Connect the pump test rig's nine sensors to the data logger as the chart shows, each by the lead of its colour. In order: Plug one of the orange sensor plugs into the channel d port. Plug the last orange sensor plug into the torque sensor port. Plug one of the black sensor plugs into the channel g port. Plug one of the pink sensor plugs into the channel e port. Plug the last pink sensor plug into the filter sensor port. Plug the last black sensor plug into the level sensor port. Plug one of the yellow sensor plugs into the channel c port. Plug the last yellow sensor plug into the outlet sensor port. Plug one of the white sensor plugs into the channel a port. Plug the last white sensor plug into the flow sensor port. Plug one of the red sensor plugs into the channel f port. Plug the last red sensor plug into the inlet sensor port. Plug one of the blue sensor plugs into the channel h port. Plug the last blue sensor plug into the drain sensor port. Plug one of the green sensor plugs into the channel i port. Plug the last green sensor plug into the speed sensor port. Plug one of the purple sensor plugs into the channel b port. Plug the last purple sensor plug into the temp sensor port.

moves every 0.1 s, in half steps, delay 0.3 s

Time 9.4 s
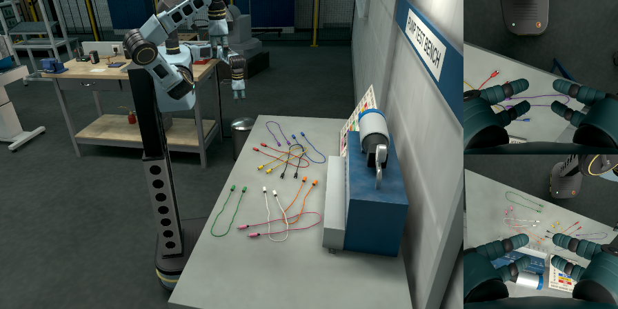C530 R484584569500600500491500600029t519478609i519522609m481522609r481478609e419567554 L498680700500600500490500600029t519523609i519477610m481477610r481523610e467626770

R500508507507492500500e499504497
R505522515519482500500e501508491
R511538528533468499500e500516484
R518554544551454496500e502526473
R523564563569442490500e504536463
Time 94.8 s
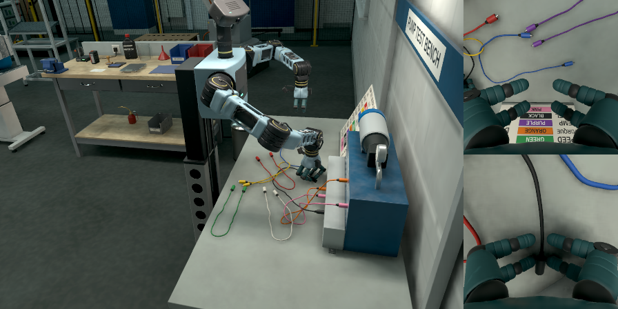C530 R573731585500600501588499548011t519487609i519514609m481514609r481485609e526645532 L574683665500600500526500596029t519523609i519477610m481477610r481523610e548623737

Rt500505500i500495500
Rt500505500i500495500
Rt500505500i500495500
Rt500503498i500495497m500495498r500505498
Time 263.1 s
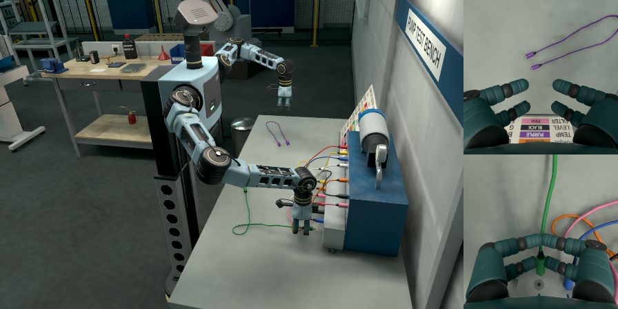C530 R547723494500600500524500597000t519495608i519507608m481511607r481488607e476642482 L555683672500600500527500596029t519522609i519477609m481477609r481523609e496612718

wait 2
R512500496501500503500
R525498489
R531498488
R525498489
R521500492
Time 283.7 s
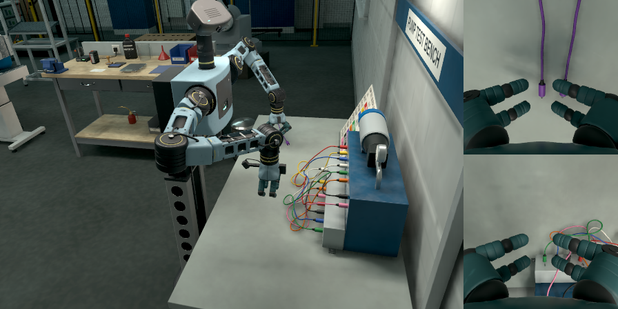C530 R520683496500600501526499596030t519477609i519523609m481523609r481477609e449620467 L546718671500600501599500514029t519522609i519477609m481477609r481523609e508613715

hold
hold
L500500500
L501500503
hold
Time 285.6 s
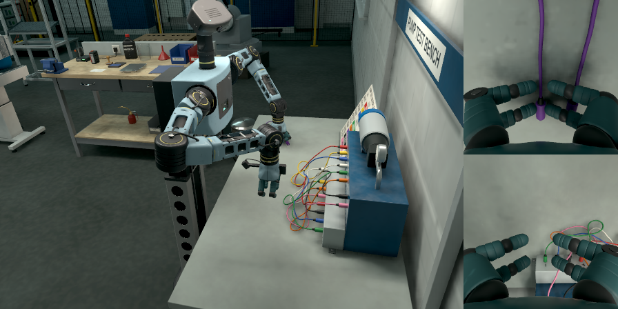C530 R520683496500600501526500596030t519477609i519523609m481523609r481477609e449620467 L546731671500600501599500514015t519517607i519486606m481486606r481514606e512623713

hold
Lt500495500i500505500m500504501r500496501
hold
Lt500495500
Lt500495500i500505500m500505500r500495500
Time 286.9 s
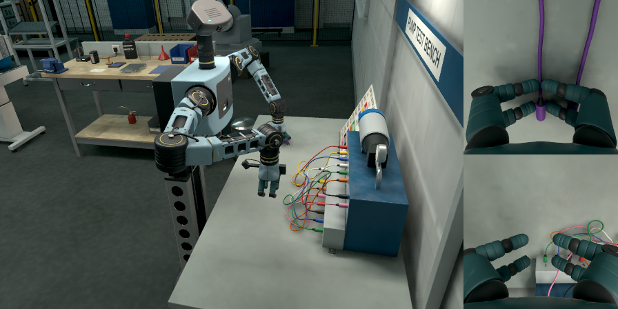C530 R520683496500600501526500596030t519477609i519523609m481523609r481477609e449620467 L546731671500600501599500514000t519507609i519491609m481486609r481515609e512623713

Lt500487487i500520480m500520483r500480483
Lt500486486i500521479m500521481r500480481
L499490502m500520482r500481483
L499468502t500487488i500519481
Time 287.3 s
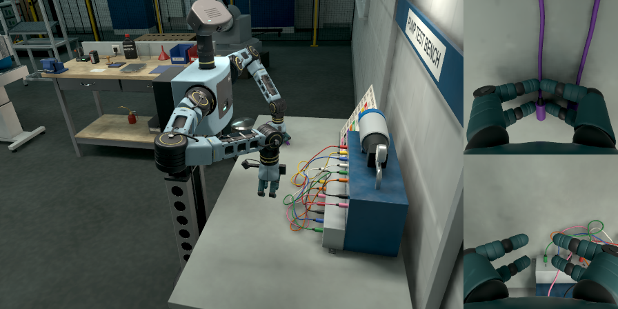C530 R520683496500600501526500596030t519477609i519523609m481523609r481477609e449620467 L546731671500600502599500514000t519506609i519492609m481487608r481512608e512623713

L500432500
L498394499
L498372499
L497372501
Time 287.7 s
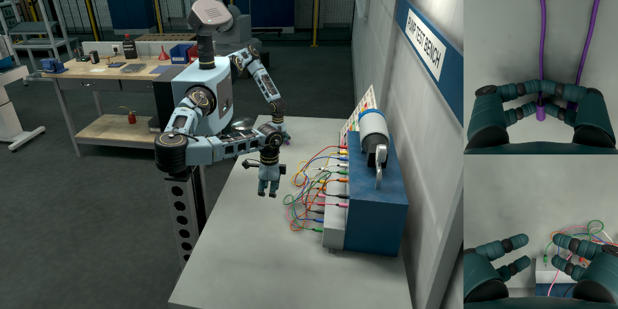C530 R520683496500600501526500596030t519477609i519523609m481523609r481477609e449620467 L546729671500600501599500514000t519505608i519494608m481488608r481512607e511620714

L497398501e458438503
L497440501e473466502
L498474499
hold
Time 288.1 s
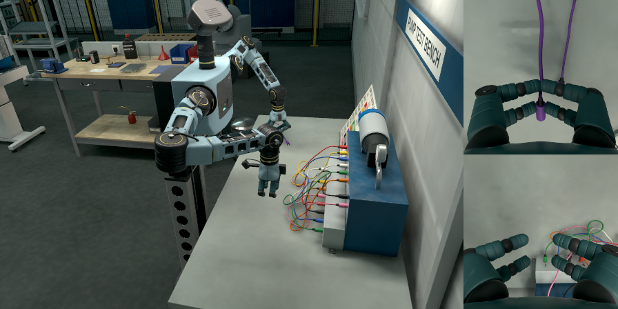C530 R520683496500600501526500596030t519477609i519523609m481523609r481477609e449620467 L546709672500600502599499514000t519505608i519494608m481488608r481512607e505606715

hold
hold
hold
L506490471500492500500
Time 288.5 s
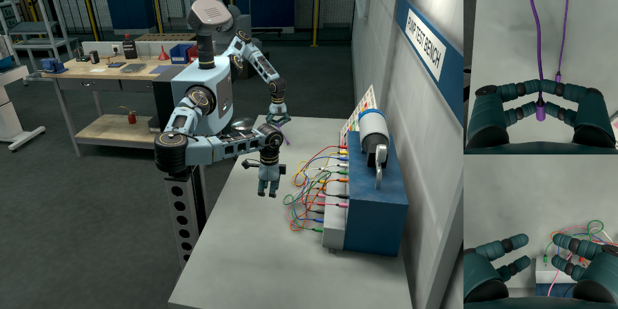C530 R520683496500600501526500596030t519477609i519523609m481523609r481477609e449620467 L546704671500600501599500514000t519505608i519494608m481488608r481512607e503605715

L515480439500480500500
L525470396500466500500
L526462364500452500500
L511458341498438499500
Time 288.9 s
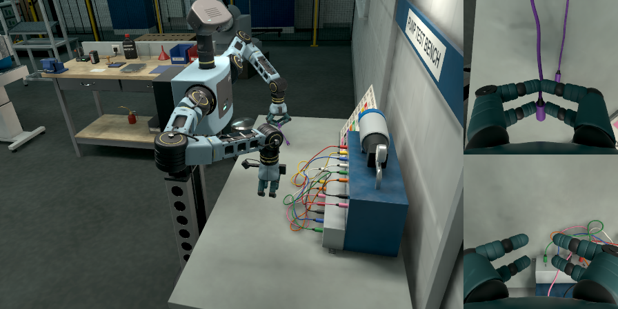C530 R519683496500600500526500596030t519477609i519523609m481523609r481477609e449620467 L547703668500600501598500518000t519505608i519494608m481488608r481512607e505607715

L495456329498428499500
L483464322498420499500
L482472316498418499500
L490490314498418499500e606634347
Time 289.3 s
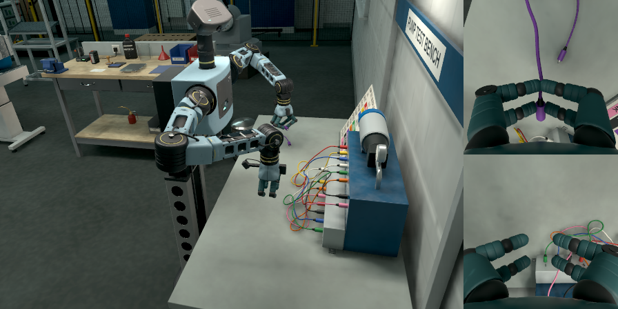C530 R520683496500600500526500596030t519477609i519523609m481523609r481477609e449620467 L551697644499600501588500547000t519505608i519494608m481488608r481512607e518626711

L500508313498420499500
L511528318498426499500
L524540328498436499500
L539542369498456499500
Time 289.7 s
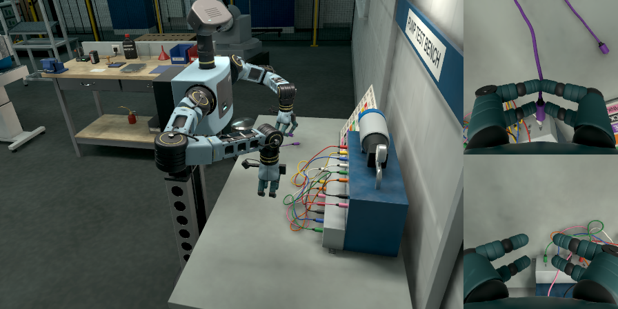C530 R520683496500600500526500596030t519477609i519523609m481523609r481477609e449620467 L550694614499600500558500582000t519505608i519494608m481488608r481512607e536649688

L552540410499476497500
L561538446498490496500
L564540459497496498500
L561546464497498498500
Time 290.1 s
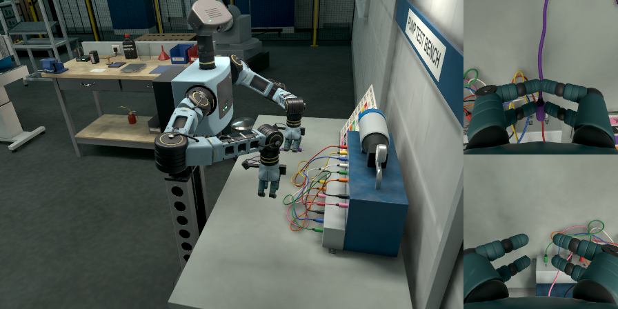C530 R520683495500600501526500596030t519477609i519523609m481523609r481477609e449620467 L556701590499600501531499595000t519505608i519494608m481488608r481512607e543658664

L556552466497498498500
L543562467
L529572471
L517574475
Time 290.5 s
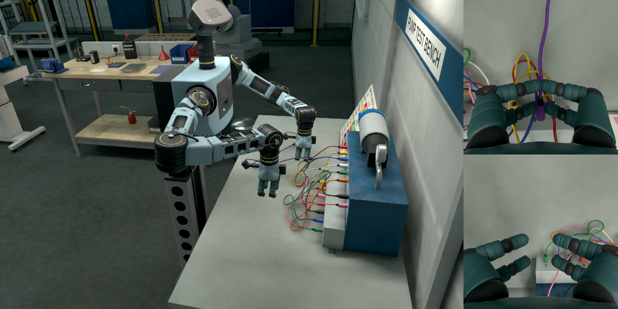C530 R520683496500600500526500596030t519477609i519523609m481523609r481477609e449620467 L566708583499600501529500596000t519505608i519494608m481488608r481512607e544658656

L510568483
L505548491
hold
hold
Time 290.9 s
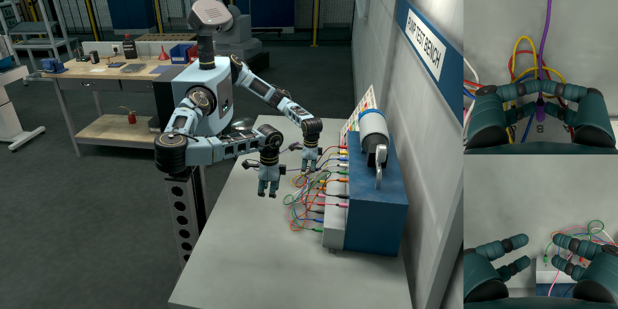C530 R520683496500600501526500596030t519477609i519523609m481523609r481477609e449620467 L570719578499600501529500596000t519505608i519494608m481488608r481512607e543660649

hold
hold
hold
hold
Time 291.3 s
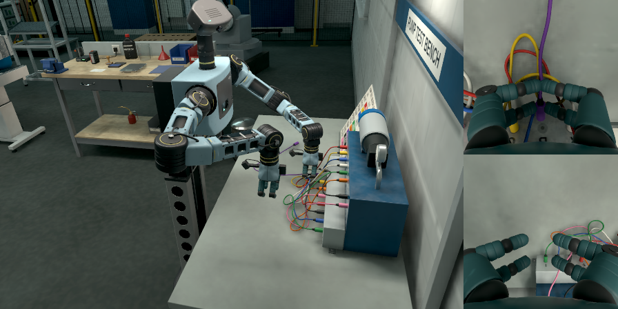C530 R520683496500600501526499596030t519477609i519523609m481523609r481477609e449620467 L570722577500600500529500596000t519505608i519494608m481488608r481512607e542661648

L499500502
L502500501
L512502500
L523504500500498500500
L527502498
L525500497
L524498496
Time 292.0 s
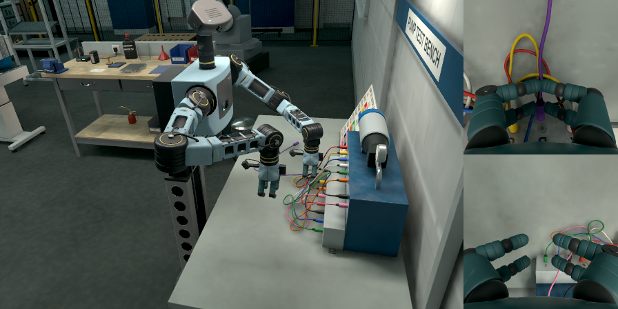C530 R519683496500600501526499596030t519477609i519523609m481523609r481477609e449620467 L571722577500600500529500596000t519505608i519494608m481488608r481512607e542661648

L521500496
L521500496
L521500496
L526498495
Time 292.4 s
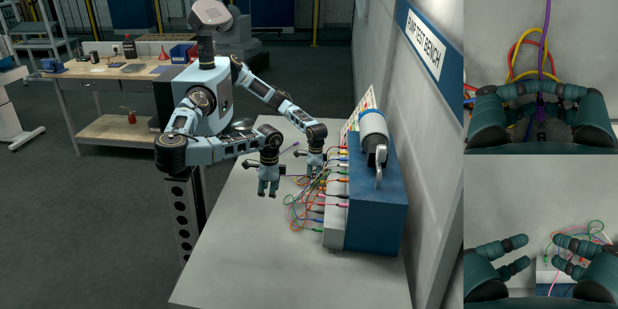C530 R519683496500600501526499596030t519477609i519523609m481523609r481477609e449620467 L576723576500600500528500596000t519505608i519494608m481488608r481512607e543659645

L529498494
hold
hold
L506500501
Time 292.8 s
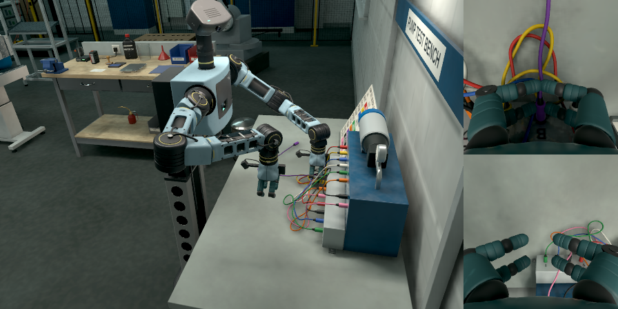C530 R519683496500600501526499596030t519477609i519523609m481523609r481477609e449620467 L578723576500600500528500596000t519505608i519494608m481488608r481512607e544658643

L498500503
L495500504i500518482
hold
hold
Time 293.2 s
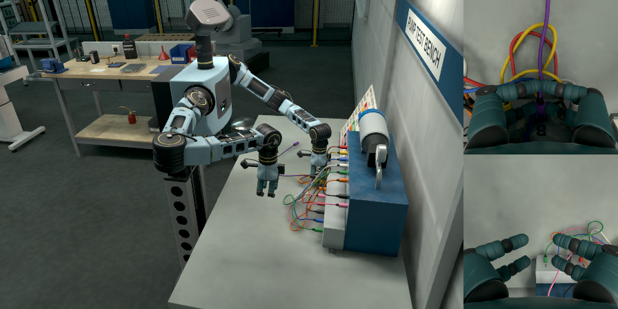C530 R519683496500600501526499596030t519477609i519523609m481523609r481477609e449620467 L579723576501600500529500596000t519505608i519494608m481488608r481512607e544659643

hold
hold
hold
hold
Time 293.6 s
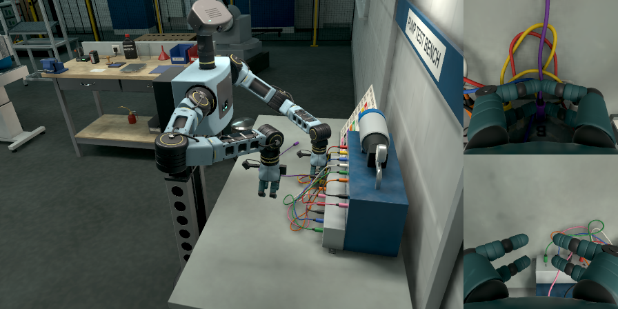C530 R520683496500600501526499596030t519477609i519523609m481523609r481477609e449620467 L578723576500600500528500596000t519505608i519494608m481488608r481512607e544659644

Lm500519483
Lt500494493i500511489m500513489r500487490
Lt500507499i500496498m500501497r500500498
Lt500512500i500485501m500491501r500509501
Lt500517502i500482502m500489501r500511502
Lt500515502i500484502m500489502r500511502
Lt500508501i500493501m500491501r500509502
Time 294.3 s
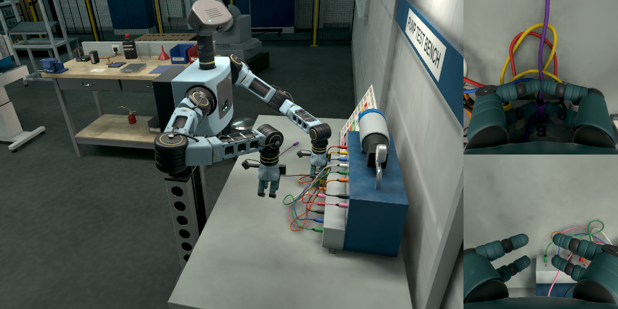C530 R520683496500600501526499596030t519477609i519523609m481523609r481477609e449620467 L578723576500600500528500596000t519508607i519493606m481487608r481513607e544659644

Lt500504501i500497501m500494501r500507502
L498494503i500498501m500496501
L490472505
L475444511i500497501r500504501
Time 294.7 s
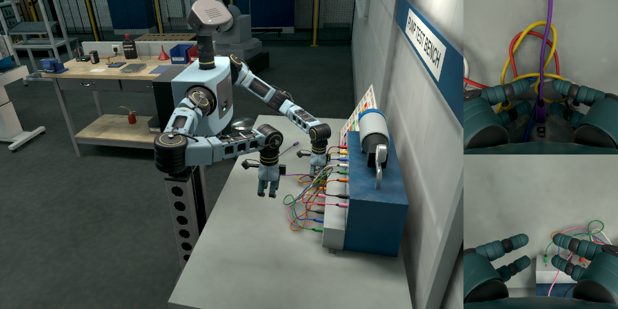C530 R519683496500600501526499596030t519477609i519523609m481523609r481477609e449620467 L578723576500600500528500596028t519523609i519479608m481477609r481522608e544659644

L444418520500498500500m500499500r500502501
L411408531500494500500i500500501m500501500r500498500
L393414557501486503500t500499499i500501500m500502499r500497499e493502578
L394432588501478503500m500503499
